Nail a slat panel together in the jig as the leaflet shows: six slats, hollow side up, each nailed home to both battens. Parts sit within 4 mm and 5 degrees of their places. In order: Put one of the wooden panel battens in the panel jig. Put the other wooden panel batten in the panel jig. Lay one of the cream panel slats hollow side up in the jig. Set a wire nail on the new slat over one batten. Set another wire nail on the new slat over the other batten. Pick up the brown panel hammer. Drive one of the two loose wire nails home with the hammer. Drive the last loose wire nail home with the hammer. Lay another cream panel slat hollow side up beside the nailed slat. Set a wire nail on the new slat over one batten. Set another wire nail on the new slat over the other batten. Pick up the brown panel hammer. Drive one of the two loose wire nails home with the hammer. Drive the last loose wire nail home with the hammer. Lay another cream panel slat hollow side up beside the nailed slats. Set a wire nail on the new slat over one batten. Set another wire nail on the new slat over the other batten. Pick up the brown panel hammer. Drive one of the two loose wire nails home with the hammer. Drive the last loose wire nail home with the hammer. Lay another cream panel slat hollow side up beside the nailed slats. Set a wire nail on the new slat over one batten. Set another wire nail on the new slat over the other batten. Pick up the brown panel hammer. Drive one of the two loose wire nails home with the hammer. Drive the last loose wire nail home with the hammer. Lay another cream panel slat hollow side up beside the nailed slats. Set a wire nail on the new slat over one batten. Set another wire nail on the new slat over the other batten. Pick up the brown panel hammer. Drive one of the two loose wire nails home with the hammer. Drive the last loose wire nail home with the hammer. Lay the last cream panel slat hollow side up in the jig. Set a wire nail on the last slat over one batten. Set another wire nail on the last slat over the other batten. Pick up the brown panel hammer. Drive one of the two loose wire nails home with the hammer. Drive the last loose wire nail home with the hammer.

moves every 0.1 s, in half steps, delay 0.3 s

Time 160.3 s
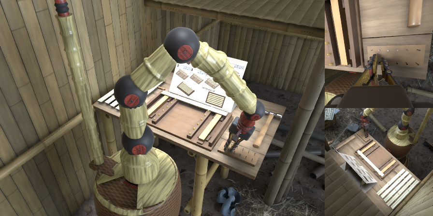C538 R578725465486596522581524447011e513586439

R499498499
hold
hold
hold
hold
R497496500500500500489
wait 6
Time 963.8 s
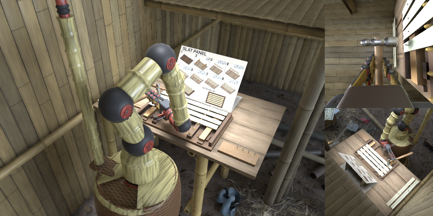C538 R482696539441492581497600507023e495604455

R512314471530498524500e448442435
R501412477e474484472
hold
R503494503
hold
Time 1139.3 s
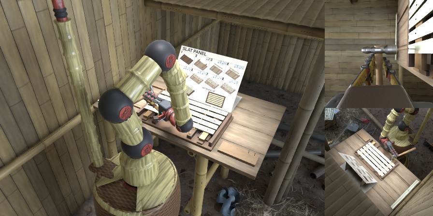C538 R477703531434498575502600504024e500605458

Re476526482
hold
Re470516476
hold
Re478510480
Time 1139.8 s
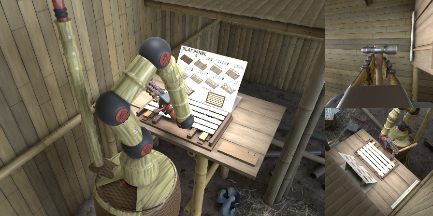C538 R480680529435479573488598517023e494598451

hold
hold
Re481510486
Re482510484
hold
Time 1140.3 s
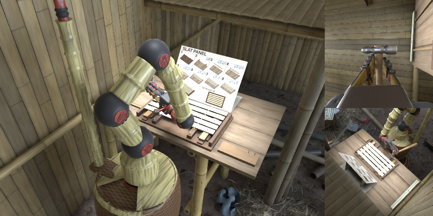C538 R480680529435479573488598517023e492599450

Re481510486
R501502499500500500500
R500528503494500495500
R491638516475500478500
R483710525463500467500
R495550503490500494500
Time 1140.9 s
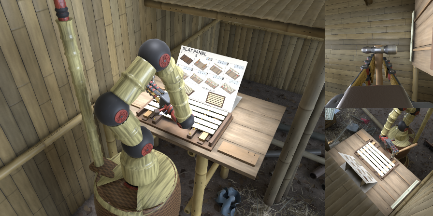C538 R480681530435480573489598516023e493599450

R510358480521500519500
R502452486503502503500
R483632507479500479500
R498544506497500500500
R515362486523500523500
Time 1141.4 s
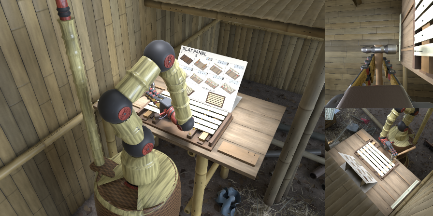C538 R479689531434490575495599510023e496602453

R502450489503500503500
R480628504479498479500
R496542504497500500500
R516362485523500523500
R503450487503500503500
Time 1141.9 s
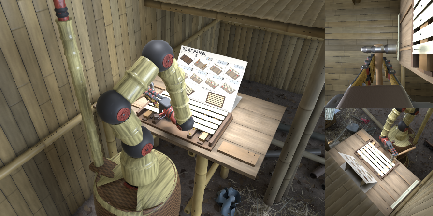C538 R478699531434497575501600505023e495601453

R482628503477498477500
R496542504497500500500
R515362486523500523500
R504452490503500503500
R482628505477498477500
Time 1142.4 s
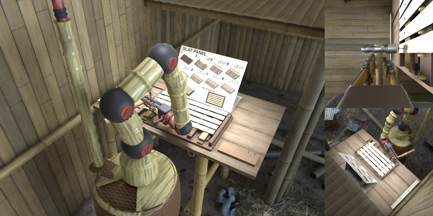C538 R477705531433500575503600503023e500606458

R496542504497500500500
R516362485523500523500
R503452487501500501500
R480628504477498477500
R496540504497500500500
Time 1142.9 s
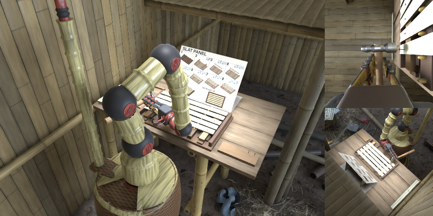C538 R477705532433496575500600505024e501608459

R515362486523500523500
R502452489501500501500
R482628503477500477500
R497540503497500500500
R516362485523500523500
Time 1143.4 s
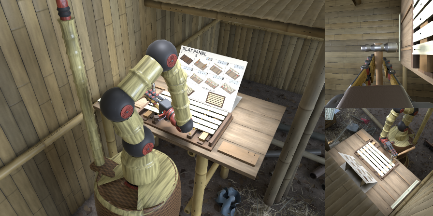C538 R479691530434489575495599510023e498602455

R502452489501500501500
R480628504477500477500
R496540504497500500500
R516362485524500521500
R503452487501498501500
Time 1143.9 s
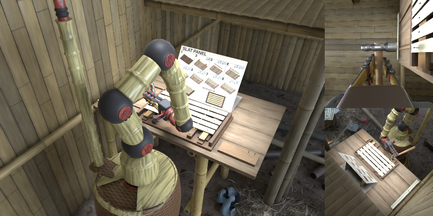C538 R478695530434494575498600507023e497601454

R482628503477498477500
R496540504496500499500
R515360486523500523500
R502450489501500501500
R482628503477500477500
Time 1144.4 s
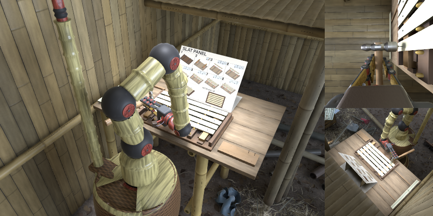C538 R475709531433499574502600503024e502607460

R497540503496500499500
R517338483527500527500
R514316472527498524500
R501414477
R503482497
